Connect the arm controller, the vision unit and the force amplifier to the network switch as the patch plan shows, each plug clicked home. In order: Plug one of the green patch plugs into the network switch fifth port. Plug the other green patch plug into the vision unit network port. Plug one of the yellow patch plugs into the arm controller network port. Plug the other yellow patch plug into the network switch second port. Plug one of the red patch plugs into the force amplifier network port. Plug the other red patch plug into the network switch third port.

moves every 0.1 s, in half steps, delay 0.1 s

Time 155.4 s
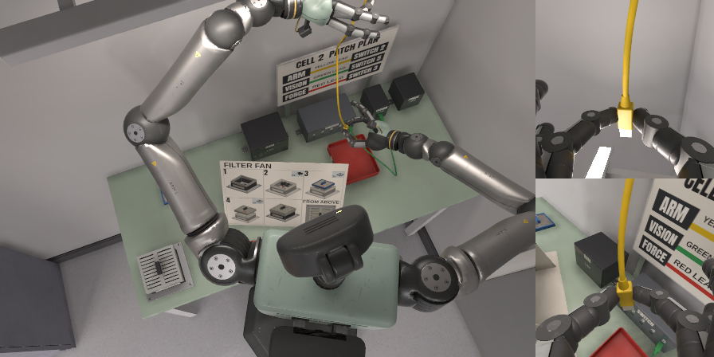C571 R559827404427550546536472589008t500487645i523578645m500513646r477585642e662770317 L546690412594520526474498597009t500515644i523423645m500488646r477422646e426720352

R536494507504484467500 L466542498498482514500t500490496m500515494
R534496508506484468500e490458522 L469546495497482516500t500488495m500517492
R532496507507484468500 L472548494495484515500t500490496m500515494
R534494506507482468500 L472548494496482514500t500488495m500517492
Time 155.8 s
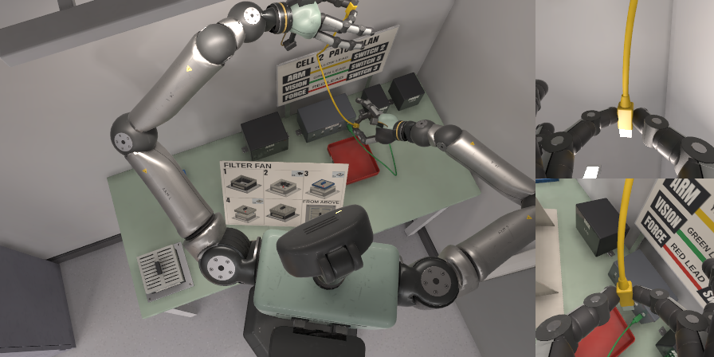C571 R567827406436565540517462591008t500487645i523578645m500513646r477585642e660762320 L538700412587531537462495592009t500515644i523423645m500488646r477422646e421720348

R534496506507482468500 L475554498495482515500t500490496m500515494
R534496508510482467500 L479556497494482515500t500488495m500517492e492494488
R533496510509482469500 L481558498494480515500t500490496m500515494
R531498509511482470500 L484560497494480515500
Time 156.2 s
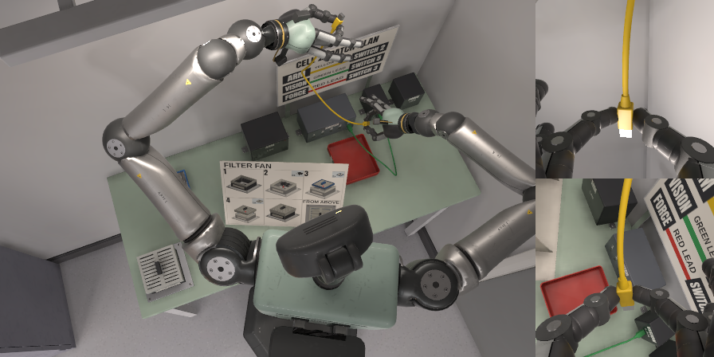C571 R575826409448577537494454589008t500487645i523578645m500513646r477585642e658755323 L532713412578541547450494587009t500515644i523423645m500488646r477422646e418720345

R533498510513482471500 L486564498492480514500
R531498509513482471500 L487566499492478512500
R533498510513482471500 L492570499491478511500
R530498511514480473500 L494572499490478513500e516490507
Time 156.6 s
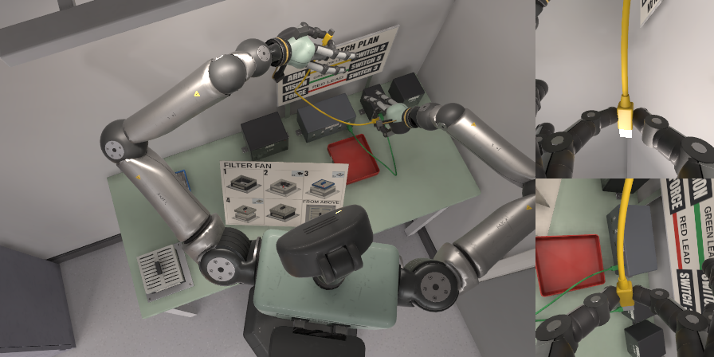C571 R583826411460584537472450582008t500487645i523578645m500513646r477586642e656751325 L529728413565551556437493578009t500515644i523423645m500488646r477422646e418720345

R530498511516480474500 L496574500490478513500e520488509
R530498511518480475500 L497574501489478510500t500488495m500517492e527490514
R532498512518480475500 L499578502487476510500t500490496m500516493
R532502512518480475500e498490499 L504580502489476510500
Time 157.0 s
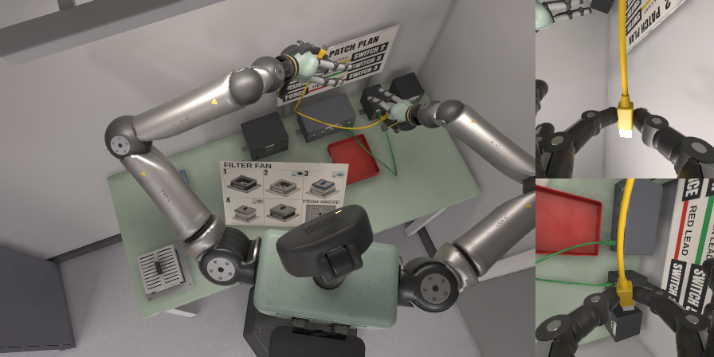C571 R590826414470586542450448569008t500487645i523578645m500513646r477586642e655748325 L527745414550561562426494567009t500515644i523423645m500488646r477422646e423718348

R529508517518482475500e493490506 L512584503487476510500
R530518522518484473500 L517590505486474507500
R529526528518484473500 L523592508488472503500
R528532530518484473500 L528592506487472501500t500487495m500519491
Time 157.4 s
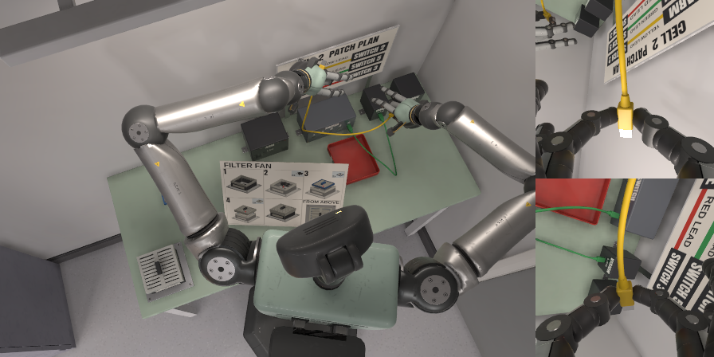C571 R597829419481584550431452554008t500487645i523578645m500513646r477586642e654747326 L530764415534569564415495552009t500515644i523423645m500488646r477422646e435717355

R526536531518486473500 L530594507487474499500t500488495m500517492e572512541
R524538530517486472500 L532596507487474499500t500486494m500521490e573518539
R522536529516486474500 L531598505487474499500t500484493m500524488e574528540
R520536529515486476500 L529598504486476498500t500481491m500527485e571536538
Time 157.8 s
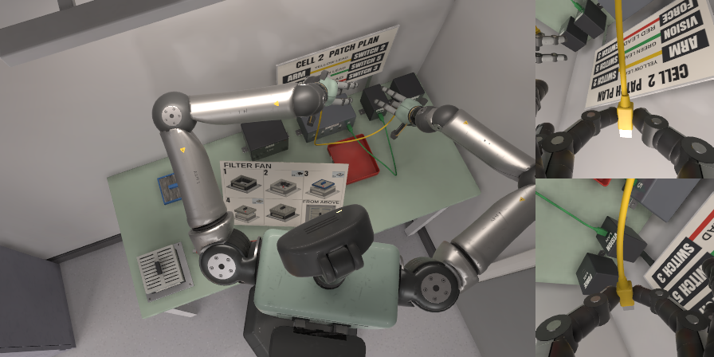C571 R603838427492580559417462540008t500487645i523578645m500513646r477586642e652751330 L537786417522575563406499534009t500515644i523423645m500488646r477422646e451721364

R516532527514486478500 L526598505486478496500t500479490m500530483e565542535
R514528522513484480500 L524598506486478496500t500477488m500533480e562548534
R510520517510482483500e496520509 L518600504486480498500e557552530
R506514511505480485500e500524504 L513600501483482499500e548556526
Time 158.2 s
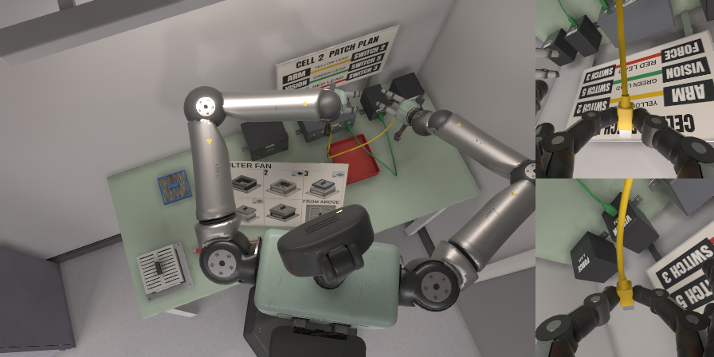C571 R607845433497575566407473526008t500487645i523578645m500513646r477586642e651754332 L543808419513581558401504517008t500514644i523423645m500489645r477422646e464730371

R498506504501478487500 L504602500480484500500e538560523
R492500499499478488500 L498600499478486501500t500480490m500530482e530562520
R480496496494476489500 L493600497473486501500t500485493i500501501m500523488r500501500e523564517
R470496493491476490500 L490600493470488500500t500491496i500502501m500515493e520566515
